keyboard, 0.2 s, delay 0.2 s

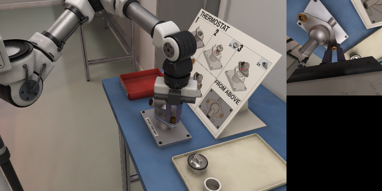R 89 485 567, 1 100 0, 98 -1 -19, 15. Camera 568, 0 58 81, 100 0 0

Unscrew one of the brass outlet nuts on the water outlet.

> z9
